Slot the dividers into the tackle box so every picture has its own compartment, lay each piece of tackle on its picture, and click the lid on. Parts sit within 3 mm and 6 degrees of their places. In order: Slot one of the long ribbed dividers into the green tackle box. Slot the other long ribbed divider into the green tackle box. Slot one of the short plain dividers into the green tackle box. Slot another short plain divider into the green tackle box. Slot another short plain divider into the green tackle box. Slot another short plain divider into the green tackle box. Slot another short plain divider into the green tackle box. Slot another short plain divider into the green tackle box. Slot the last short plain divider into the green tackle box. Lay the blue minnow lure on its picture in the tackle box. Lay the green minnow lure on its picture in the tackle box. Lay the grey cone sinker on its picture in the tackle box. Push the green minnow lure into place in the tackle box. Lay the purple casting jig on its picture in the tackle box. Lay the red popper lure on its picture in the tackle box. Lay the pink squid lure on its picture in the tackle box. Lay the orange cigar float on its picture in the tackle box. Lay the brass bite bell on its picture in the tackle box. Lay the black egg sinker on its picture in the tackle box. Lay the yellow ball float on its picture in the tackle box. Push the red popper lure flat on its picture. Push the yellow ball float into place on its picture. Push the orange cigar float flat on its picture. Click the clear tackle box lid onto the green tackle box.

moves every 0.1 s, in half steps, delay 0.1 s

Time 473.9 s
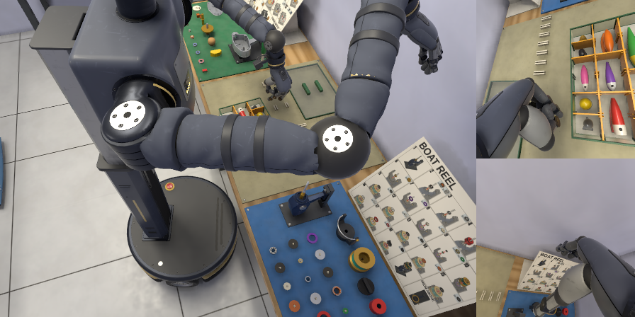C558 R592619385500600500600500500096t515488623i521606624m504606625r487607622l472604602e540598313 L537729456470595512427470561000t521456580i518452625m506457575r490460567l478461560e476652515

L474504397482500468500
L470506381478500465500
L467510373478500464500
L467512378478498464500
L473510395481498467500
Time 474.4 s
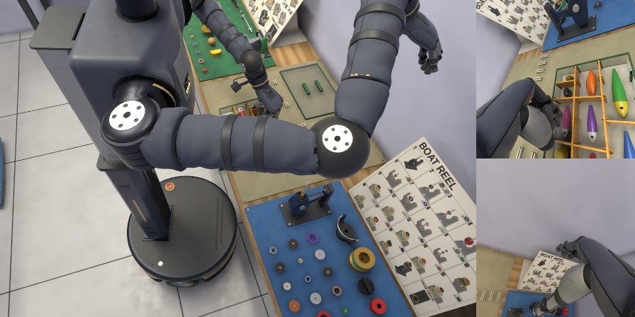C558 R592619385500600500600500500096t515488623i521606624m504606625r487607622l472604602e540598313 L531731428498600496423501563000t521456580i518452625m506457575r490460567l478461560e468665509

L478510414485498472500
L484510440490500480500
L490508461493500488500
L495504482
hold
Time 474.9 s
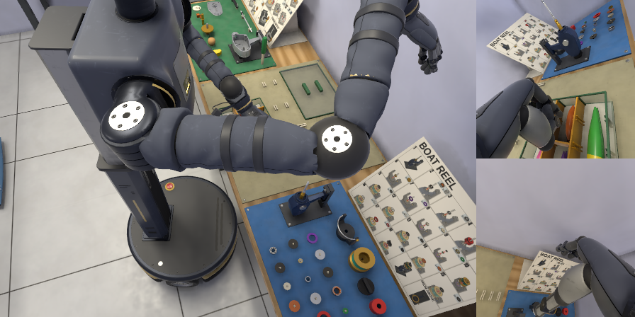C558 R592619385500600500600500500096t515488623i521606624m504606625r487607622l472604602e540598313 L527733407520597483425526561000t521456580i518452625m506457575r490460567l478461560e453680494

hold
L500516500499500498500
L499532498
L497530499
L498518501
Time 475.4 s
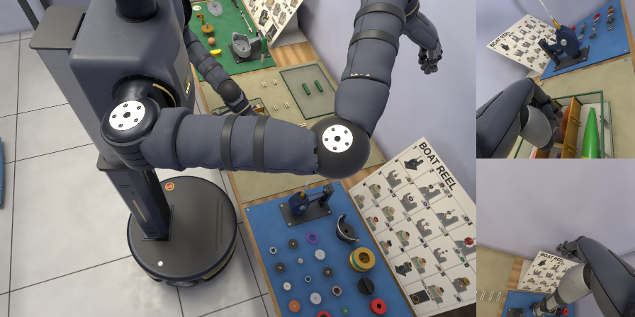C558 R592619385500600500600500500096t515488623i521606624m504606625r487607622l472604602e540598313 L527736406521596482425528560000t521456580i518452625m506457575r490460567l478461560e451681492

L500510500
L503506501
L505504502
L506502504
L508502503
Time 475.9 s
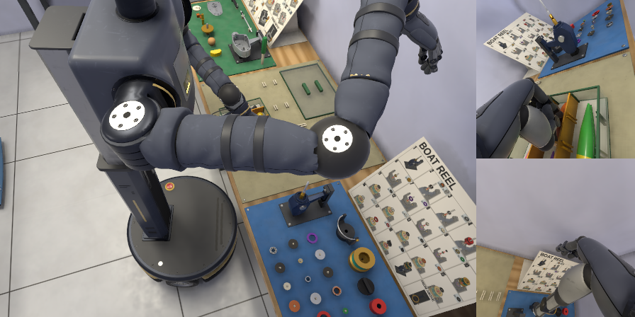C558 R592619385500600500600500500096t515488623i521606624m504606625r487607622l472604602e540598313 L527739406522596482425528560000t521456580i518452625m506457575r490460567l478461560e451682491

L510502505i499500500
L510502505
L508504503
hold
L501502502
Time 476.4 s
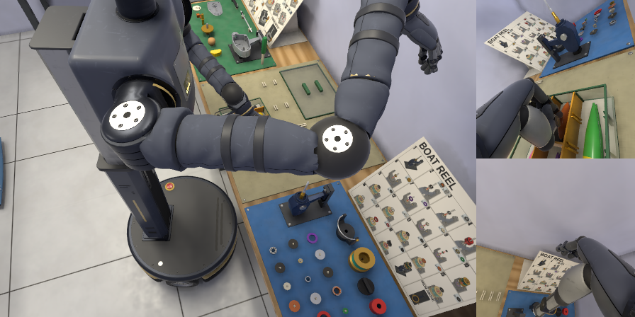C558 R592619385500600500600500500096t515488623i521606624m504606625r487607622l472604602e540598313 L530739407522596482425528560000t521456580i517452625m506457575r490460567l478461560e453681492

L501498502
L500496500
L500492500
L500488500
L500476500
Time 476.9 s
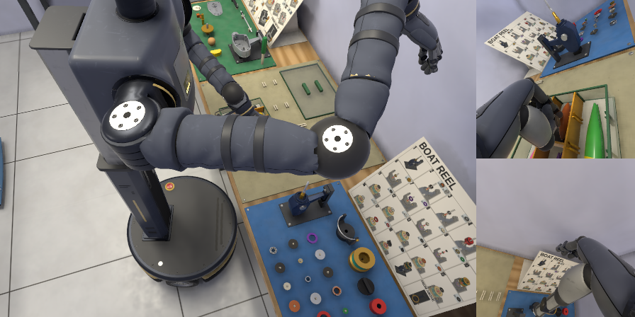C558 R592619385500600500600500500096t515488623i521606624m504606625r487607622l472604602e540598313 L530738407521596482425528560000t521456580i517452625m506457575r490460567l478461560e454681493

L503464501501500502500
L512464508508500516500
L522472517519500533500
L534480528529502547500
L538486533531502553500
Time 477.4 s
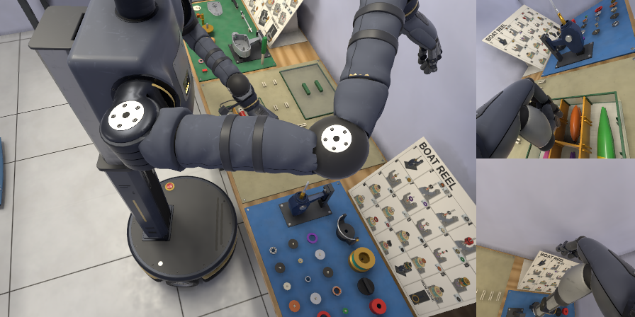C558 R592619385500600500600500500096t515488623i521606624m504606625r487607622l472604602e540598313 L531731409510599489423515562000t521456580i517452625m506457575r490460567l478461560e463679496

L534490532527502550500
L527494526524502540500
L520498518518502530500
L513498512512500519500
L505500507505500509500
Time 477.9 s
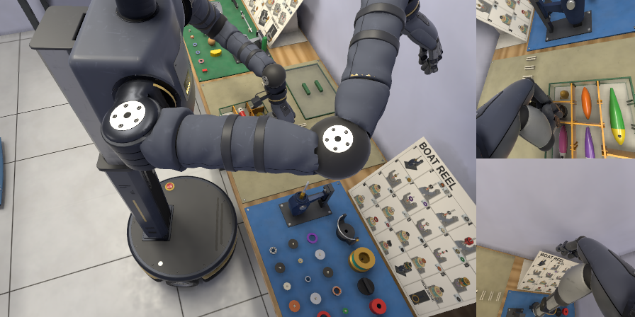C558 R592619385500600500600500500096t515488623i521606624m504606625r487607622l472604602e540598313 L538729418471595512427470561000t521456580i517452625m506457575r490460567l478461560e487677492

L501500504
hold
hold
L502500499495494493500
L506502498492486486500
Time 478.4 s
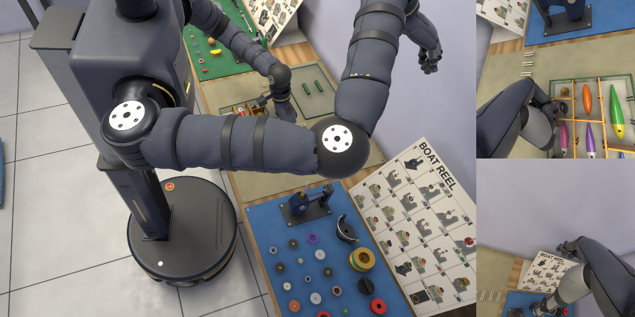C558 R592619385500600500600500500096t515488623i521606624m504606625r487607622l472604602e540598313 L539729418469594512427468560000t521456580i517452625m506457575r490460567l478461560e488676492

L508504499489476476500
L510506498485468467500
L511508496485460454500
L511512494486456447500
L508512493490458450500
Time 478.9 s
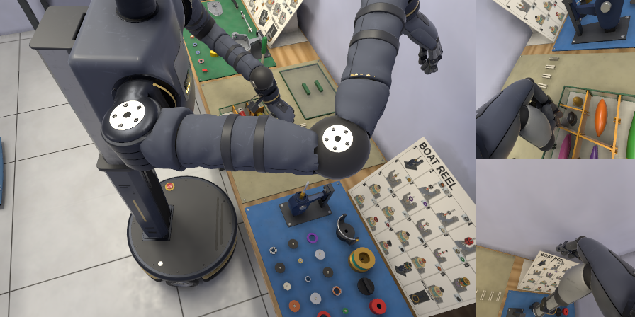C558 R592619385500600500600500500096t515488623i521606624m504606625r487607622l472604602e540598313 L542730417496600497408498539000t521456580i517452625m506457575r490460567l478461560e476679493

L507512495493466458500
L505510496497476469500
L503508497500484478500
hold
L500502500501496497500
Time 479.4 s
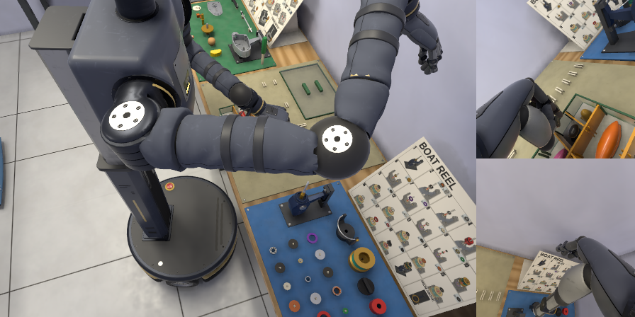C558 R592619385500600500600500500096t515488623i521606624m504606625r487607622l472604602e540598313 L545733416527596495405527516000t521456580i517452625m506457575r490460567l478461560e454688482

hold
L500502500500500500500
hold
hold
L497510499
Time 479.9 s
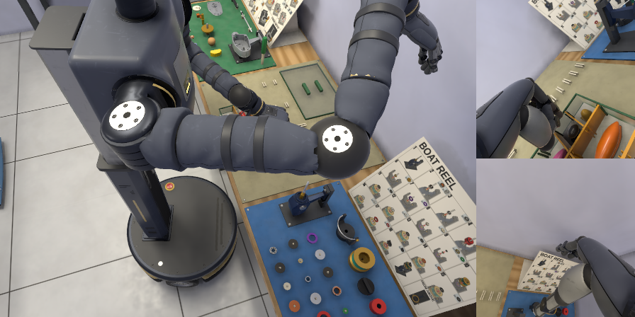C558 R592619385500600500600500500096t515488623i521606624m504606625r487607622l472604602e540598313 L545733416527596496405527515000t521456580i517452625m506457575r490460567l478461560e454688482

L497522499499500498500
L497530499
L500532500
L500524500
L500514500
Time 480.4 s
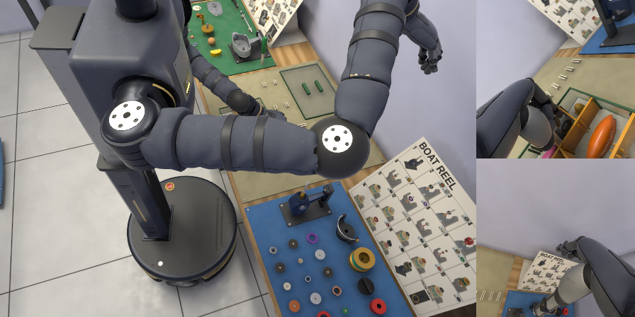C558 R592619385500600500600500500096t515488623i521606624m504606625r487607622l472604602e540598313 L545740416527596495405528515000t521456580i517452625m506457575r490460567l478461560e452689480

L500508500
hold
L500502500
hold
L497500499
hold
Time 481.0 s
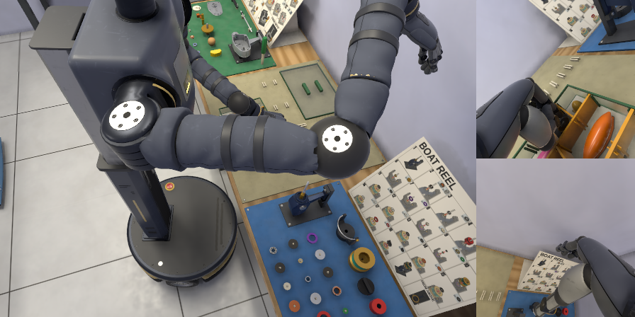C558 R592619385500600500600500500096t515488623i521606624m504606625r487607622l472604602e540598313 L545741416527596495405528515000t521456580i517452625m506457575r490460567l478461560e452689479

L496500500
L496500501
L496500501
L496500501
hold
